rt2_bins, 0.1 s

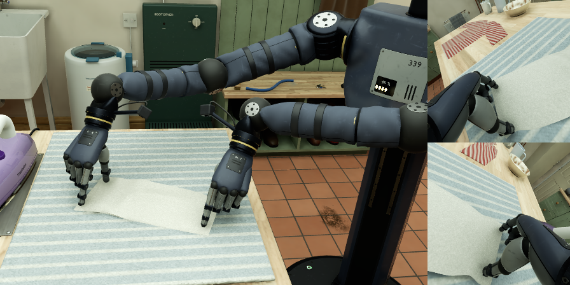R 701 -441 15, 0 0 -100, 95 31 0, 56, tips 16 -2 125, 15 95 126, 6 44 74, -10 40 66, -21 39 59. L 584 -202 14, 12 -25 -96, -90 -43 0, 56, tips 16 2 124, 15 -95 126, 7 -44 74, -10 -40 66, -21 -39 59. Camera 1215 257 597, -71 -52 -48, -61 79 5

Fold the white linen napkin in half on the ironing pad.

0 128 128 128 128 128 128 116 128 131 128 128 126 128 128 128 127 128 128 127 128 128 127 128 128 128 128 128 128 115 129 125 128 128 129 128 128 128 127 128 128 127 128 128 128
